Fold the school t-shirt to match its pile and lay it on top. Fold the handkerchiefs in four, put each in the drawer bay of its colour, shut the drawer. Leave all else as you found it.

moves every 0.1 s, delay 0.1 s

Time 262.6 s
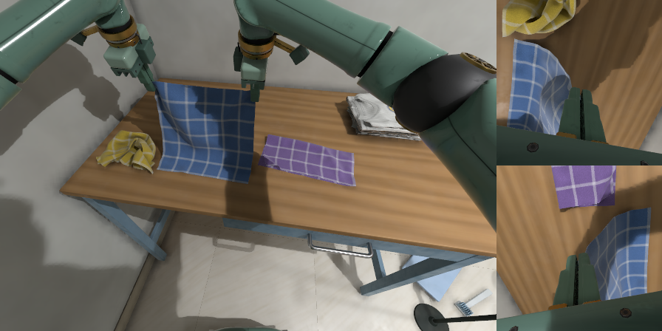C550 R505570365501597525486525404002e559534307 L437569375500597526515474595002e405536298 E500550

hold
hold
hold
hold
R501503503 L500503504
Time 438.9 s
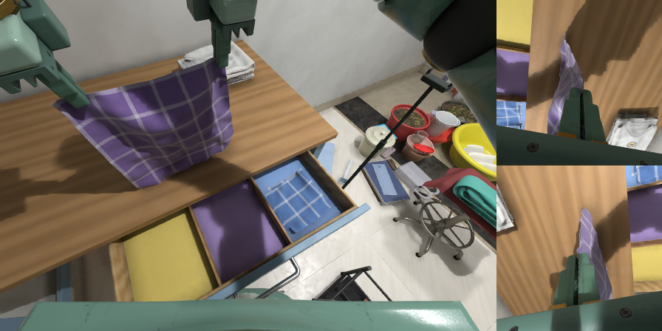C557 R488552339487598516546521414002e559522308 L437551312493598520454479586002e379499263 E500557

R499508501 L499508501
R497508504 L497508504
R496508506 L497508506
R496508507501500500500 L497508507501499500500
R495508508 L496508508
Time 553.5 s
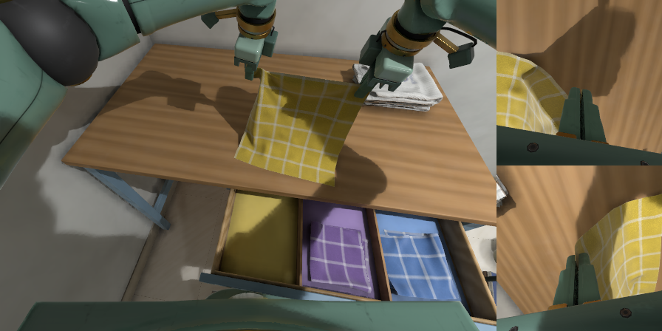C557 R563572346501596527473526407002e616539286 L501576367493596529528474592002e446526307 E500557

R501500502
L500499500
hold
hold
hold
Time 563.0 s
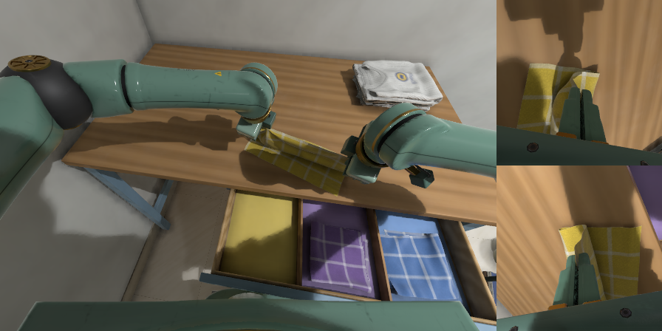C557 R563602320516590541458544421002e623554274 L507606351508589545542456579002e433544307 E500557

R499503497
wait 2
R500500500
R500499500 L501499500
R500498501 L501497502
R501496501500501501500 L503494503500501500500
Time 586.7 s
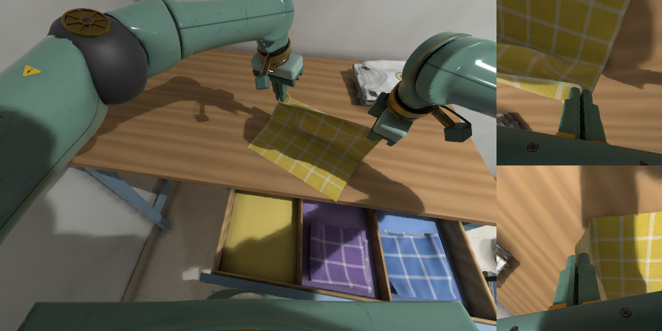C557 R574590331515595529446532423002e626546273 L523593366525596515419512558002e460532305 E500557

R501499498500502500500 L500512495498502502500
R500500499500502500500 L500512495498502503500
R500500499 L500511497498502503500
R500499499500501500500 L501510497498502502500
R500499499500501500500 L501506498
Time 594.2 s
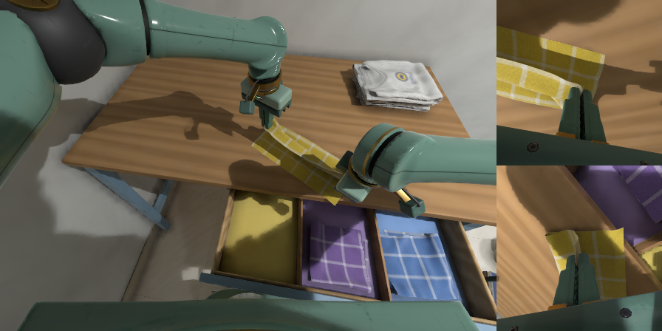C557 R561604309523591534441541430002e619554279 L513600349512599506424505565002e448525307 E500557

R504486510499501501500 L508483511502500496500
R506486510 L509485512502500496500
R508485512499500501500 L510486515503500495500
R509485514499500501500 L511486517504499494500
R509487515498500502500 L511487519505499494500
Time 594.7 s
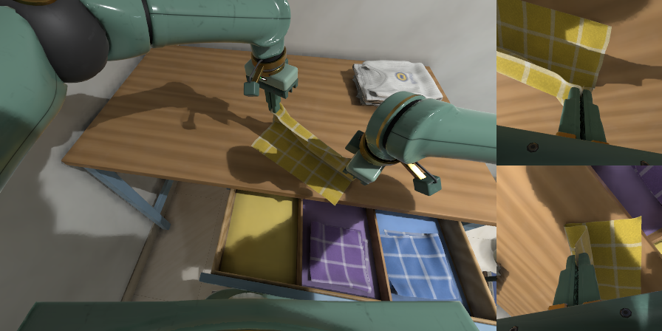C557 R564596315522592532440539430002e621549278 L518591356520598510425509565002e450525307 E500557

R509489515 L512490520505499494500e511501499
R508491514499500501500 L513494519505500495500
R507494512499500501500 L512498518505500495500
R506496510 L513505517505499495500
R505497508500500501500 L513511516505499496500
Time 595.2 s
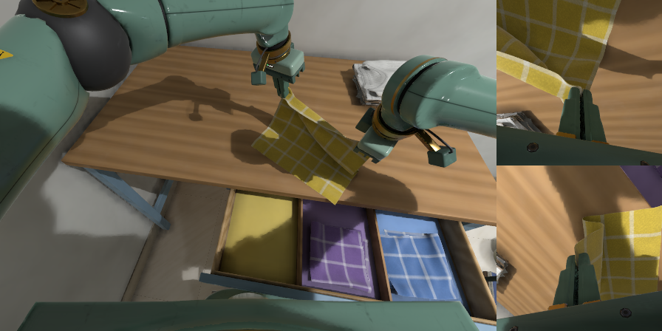C557 R568592323520593530439535429002e623546277 L524588366529594518425511565002e456527306 E500557

R505498507 L512515514505499496500
R505499506500500501500 L511517513505499496500
R503499506 L510517511505499497500
R502499505 L510517509504500497500
R501500503499500500500 L509517507503500497500
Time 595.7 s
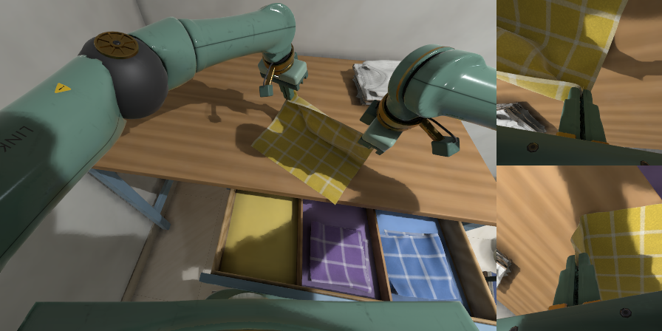C557 R571591326518594529439534429002e624546276 L531597373534590525425510565002e464536304 E500557

R500500502 L507516506503499497500
R500500502 L506514505503499498500
R500500502 L506512503503500498500
R500501501 L504510502
L502508502502500499500
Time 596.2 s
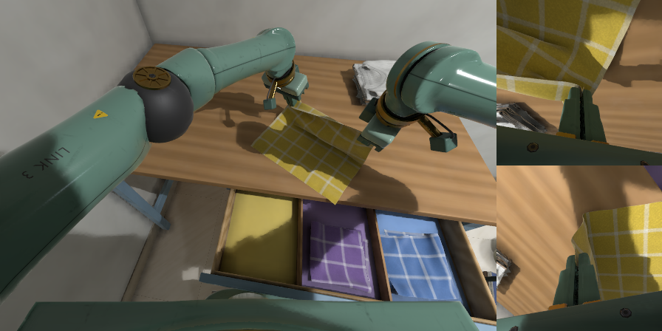C557 R571592328518594528439534428002e623547276 L534605376538588530425511565002e471544301 E500557

L501505501
hold
hold
hold
R499499498 L499502499500500501500
R498499497 L498505497
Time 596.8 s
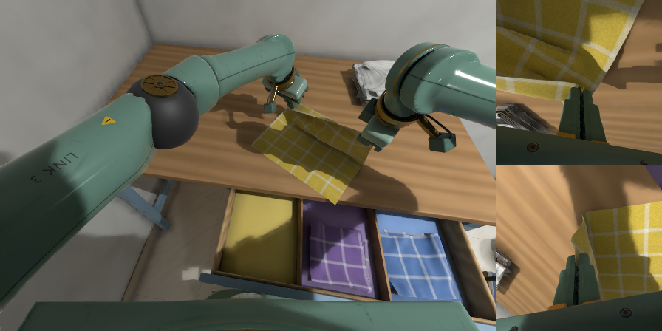C557 R571592328518594529439534428002e623547277 L535606376539587531425510565002e472546300 E500557

R497500496 L497509494499500502500
R495502495 L494510492499500503500
R495503493501500500500 L492510490498500504500
R494504492 L490509489498500504500
R493506490501500499500 L488507487497500505500
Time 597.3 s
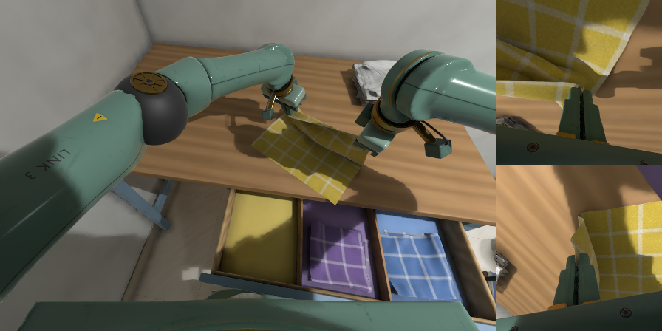C557 R569593326518594529439534429002e623547277 L532611372535589528425509565002e468546302 E500557

R492508488501500498500 L486506487496500506500e491491505
R492509488 L485505486495501507500
R493510489502500499500 L485503486496501507500
R494510489502500499500 L485503486496500507500
R495511488 L485503486495500507500
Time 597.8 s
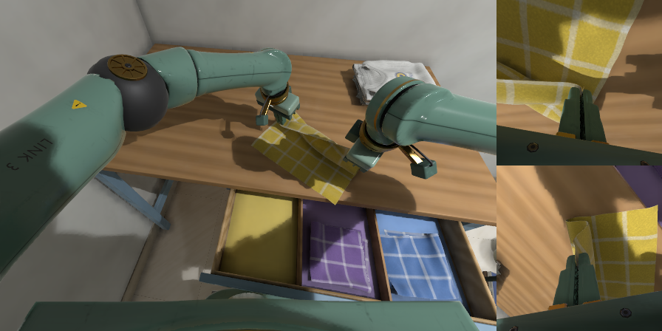C557 R565598320521592532440538430002e621550278 L526614365525594522425505565002e462542305 E500557

R495510489501500499500 L487502486495500506500
R495509489501500499500 L489502487496501506500
R495508491501500499500 L491501490497500505500
R496506493 L494500492498500504500
R498503496
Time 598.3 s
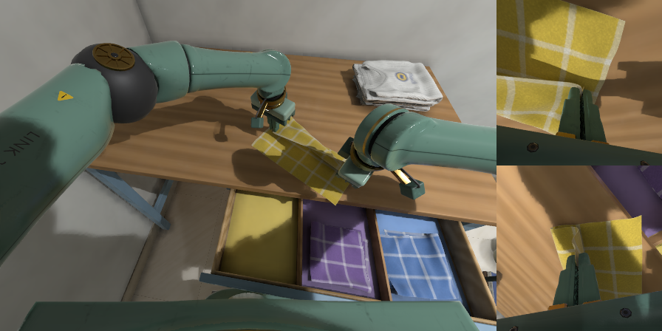C557 R562603315522592533441540430002e620553279 L520616359516597515424502565002e459539306 E500557

hold
hold
hold
R500500498 L498499497499500501500
R499502496 L497499495498500501500
R498503494501500499500 L495500493498500502500
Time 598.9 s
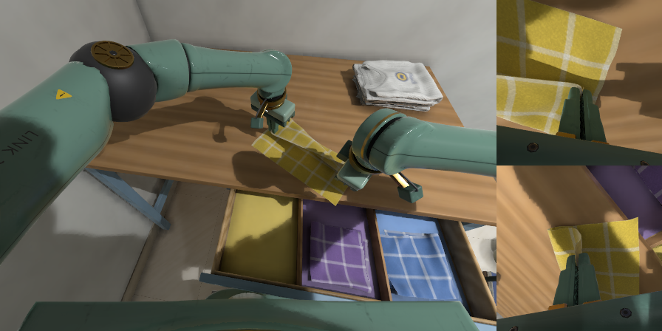C557 R562604314522592533441540430002e620553279 L519615358514598514424502565002e459539306 E500557

R498504494 L494500491497500502500
R498505493 L493500490497501502500
R498506492 L493500490497500503500
R497507492501500500500 L493500490497500503500
R497507493 L492500490497500503500
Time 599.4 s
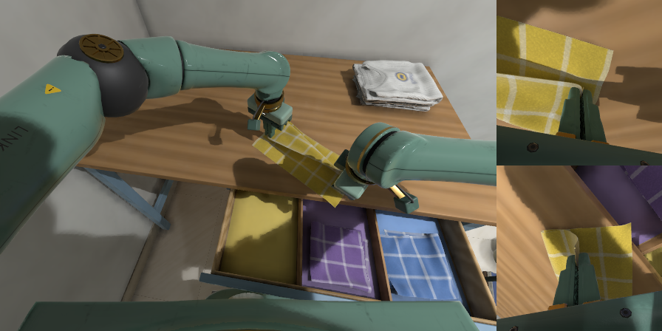C557 R561607311523591534441541431002e619555279 L516616353510599509424502565002e457537306 E500557

R497506493501500499500 L492501490497500503500
R498507493 L493502489497500503500
R498508493 L494502489
R497508493 L494502489498500502500
R497507493 L494501490498500502500
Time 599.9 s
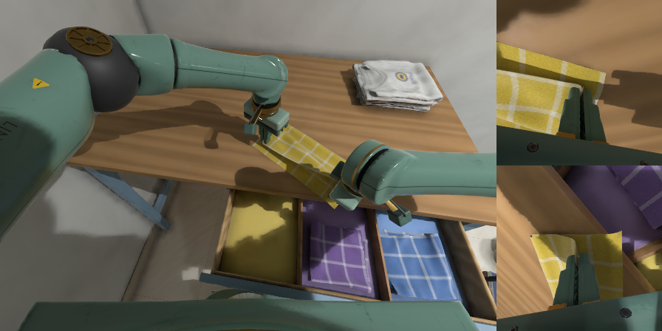C557 R559611307524590535441542431002e618558279 L512617348506600505424501565002e454535307 E500557

R497507494501500499500 L494501491499500502500
R498506495 L495501492499501502500
R498504496 L496501493
R499502497 L498501496499500501500
hold
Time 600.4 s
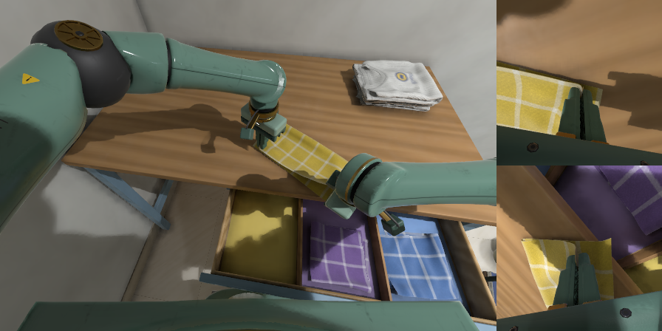C557 R558614305525590536442543431002e617561279 L510618344503600503425500566002e452534307 E500557

hold
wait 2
R500499500500500500516 L499499500500500500540
L498498501500500500540
L498498501500500500540e501496500
L498498501500500500514
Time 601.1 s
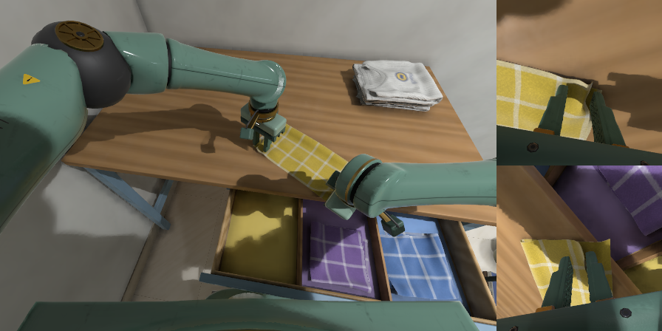C557 R558614305524590536442543431018e617561279 L510618344502600502424500566042e452534307 E500557

hold
hold
hold
R498497498498501501500 L500498500
R497494496495501503500 L499497501
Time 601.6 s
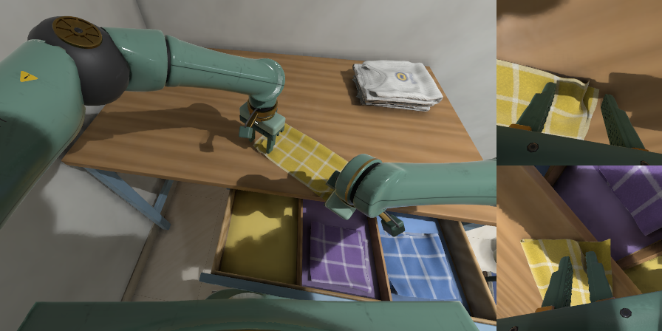C557 R558614305524590536442543431018e617561279 L509617344502600502424500566056e452533307 E500557

R496490495492501504500 L498495501
R496488495491500504500 L498494500
R497485497491499505500 L499492500
R498485498491497507500 L500492500
R498485499491497507500 L500491499
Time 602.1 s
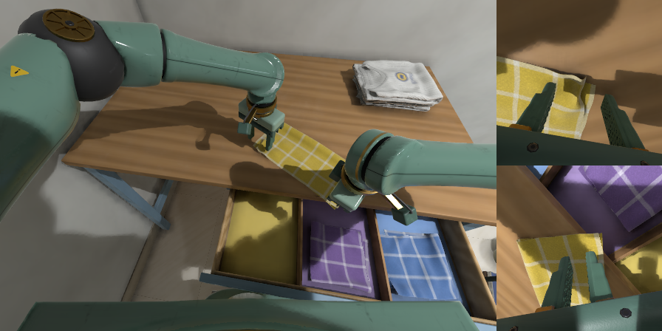C557 R557608303517596522439528426018e618556280 L509614345502600502424500565056e451532307 E500557

R499486500493497506500 L500492499
R500491501496498504500 L500495500
R500496500 L500498500
L500499499
hold
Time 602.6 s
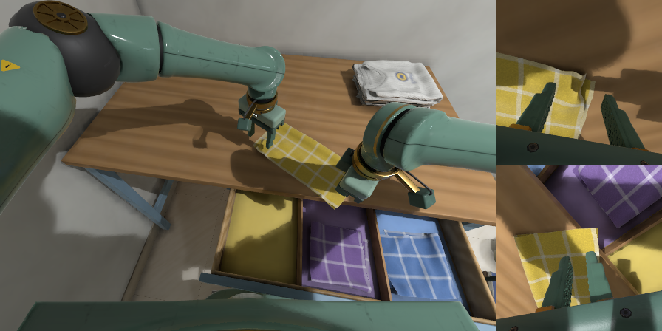C557 R556604303509599514440517422018e621552277 L509612345502600502425500566056e451530307 E500557

R500500500500500500518 L500499499500500500480
R501499502500498500500 L501498498
R501497504499495500500 L503496497
R501495507498492501500e501502498 L504494496501501500500
R501494509498491501500 L505493494
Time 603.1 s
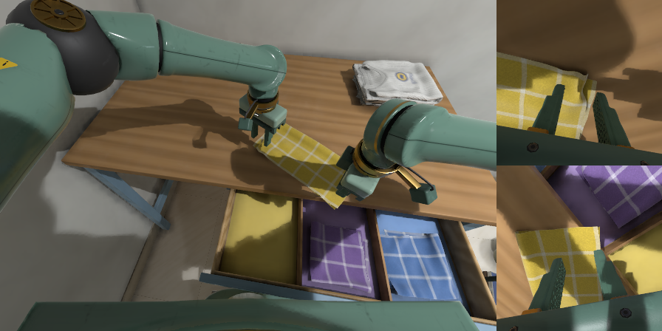C557 R556603304508599513444516419036e621552277 L509611344502600502425500566036e451529307 E500557

R502494510498489502500 L506493493
R501493512498488502500 L507492494500501499500
R501493513498486502500 L508491493
R500494514498486502500 L509491493500502500500
R500495515498486502500 L509492493
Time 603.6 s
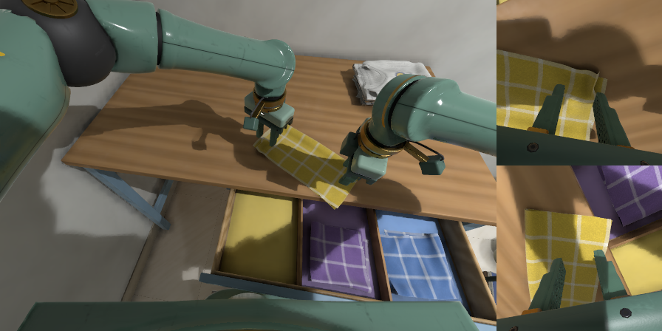C557 R557600311502599510463510408036e622552276 L513607341503600503426500567036e452526307 E500557

R500496515497485502500 L509494493500501500500
R499496516497485502500 L509495492501501499500
R499497516498485502500 L510496492501502499500
R498498516498484502500 L510498492
R498499515498483502500 L510499491
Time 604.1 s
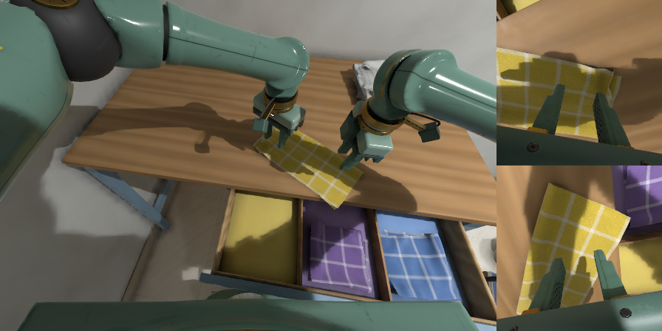C557 R557598320496600505490504401036e620553278 L518604337504600504428500569036e454524306 E500557

R498501516499483502500 L510499491
R498502515499482501500 L510499491
R497503515499482501500 L510499491
R497503517499482501500 L510499491
R497504517499482501500 L511500491
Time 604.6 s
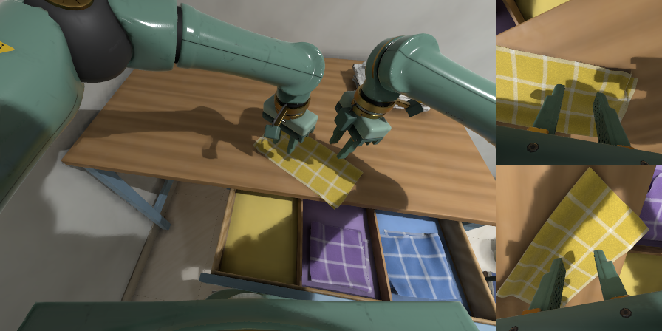C557 R555599328492600499523501403036e616556283 L524604333504600504428500569036e458524305 E500557

R497505517499482502500 L511501492
R497506517499482502500e486511508 L510501492e511498497
R498507517499483501500e484511508 L510501492
R498507516500484501500 L510502493
R498508516500484501500 L509503492e506509500
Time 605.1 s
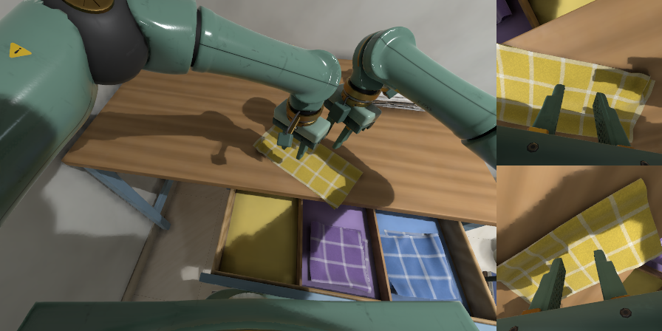C557 R554603338491599493553499415036e608561288 L529605329504600504428500569036e463523304 E500557

R498508514500486501500 L508504493e504509500
R497507512500488501500 L507504494e504508500
R497504509500490501500 L506502495
R498504507500493500500 L505502496
R499502504500496500500 L503501498
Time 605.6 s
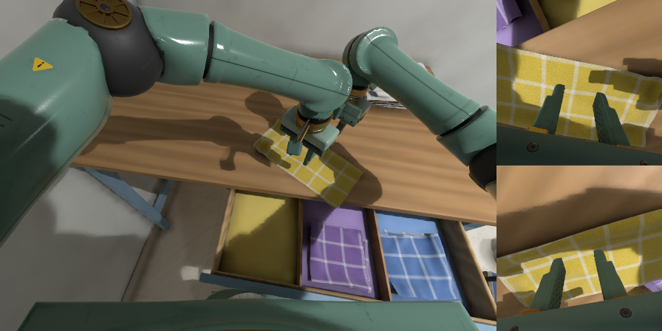C557 R552606344490599490571500430036e601564291 L533607326504600504428500569036e466527303 E500557

hold
L500500499
hold
R499500500
R497505500 L499500499
R496510500500499500500 L499501499500499500500
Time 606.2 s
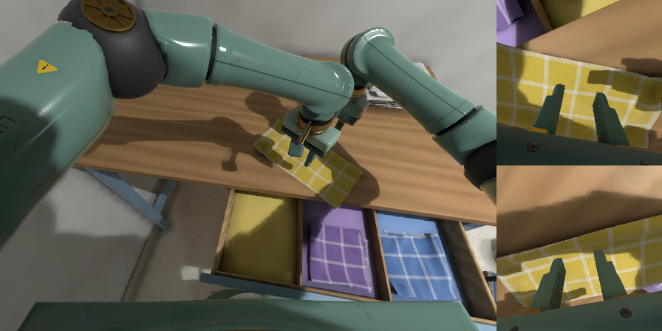C557 R552607345491599490573500431036e600564292 L534607325504600504428500569036e467527303 E500557

R495514501500498500500 L498502500500498500500
R496516501500497500500 L498503500500497500500
R497516500501497500500 L498503500500497500500
R498515499501498500500 L499503499500498500500
R499513499 L499503499
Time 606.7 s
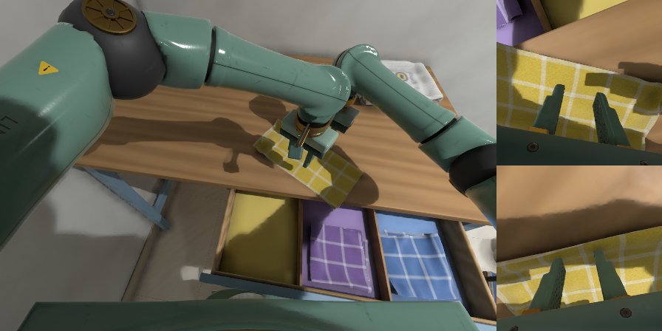C557 R550615345491599489575500434036e597568292 L533609325504600504425500566036e466527303 E500557

R499511500 L499503500
R500508500 L500503501
R500505499 L500502500
hold
hold
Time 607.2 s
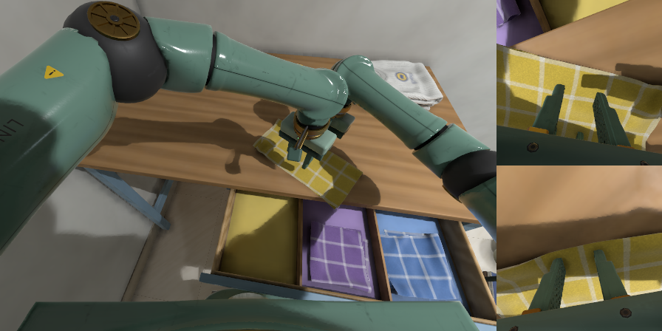C557 R550620345491599490576500435036e596571291 L533610325504600504425500566036e467529303 E500557

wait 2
R500502499500500500497
hold
R500501499499500500497
hold
R499502499500500500497
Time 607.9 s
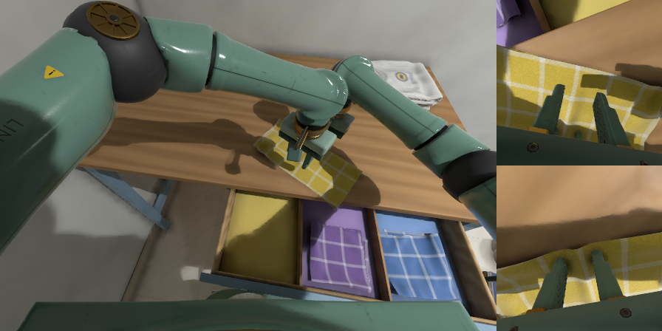C557 R550620345491599490576500435030e595571291 L533610325504600504425500566036e467529303 E500557

hold
R500502499500500500497
hold
R500502499500500500497
hold
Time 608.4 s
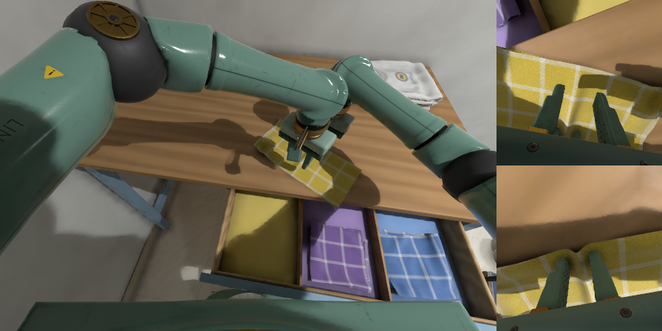C557 R550620345491599490576500435025e596571291 L533610325504600504425500566036e467529303 E500557

R500502499499500500497
hold
R500502499500500500497
hold
R500502499500500500497
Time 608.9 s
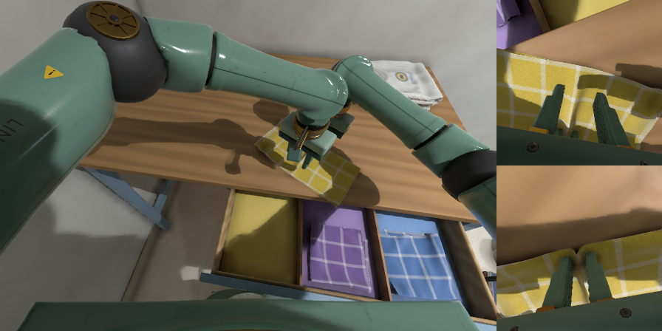C557 R550620345491599490576500435017e595571291 L533610325504600504425500566036e467529303 E500557

hold
R500502499499500500497
hold
R500502499500500500497
hold
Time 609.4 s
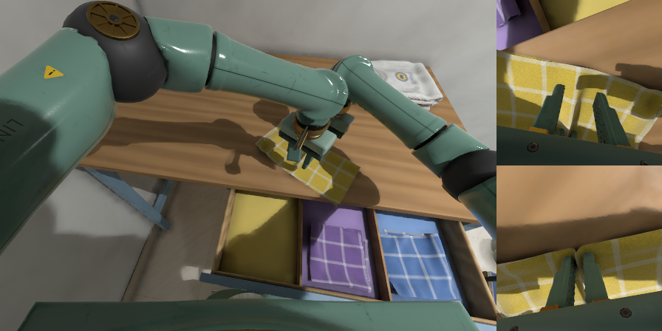C557 R550620345491599489576500435012e595571291 L533610325504600504425500566036e467529303 E500557

R500502499500501500497
hold
hold
hold
R501497500
R502493501
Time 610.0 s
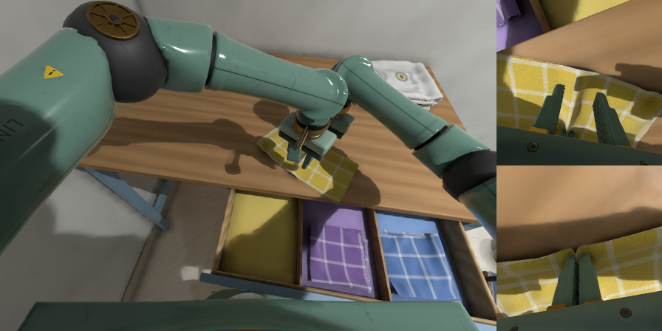C557 R550620345491599490575500434003e596571291 L533610325504600504425500566036e467529303 E500557

R502489502
R502488502
R502488502
R501489501
hold
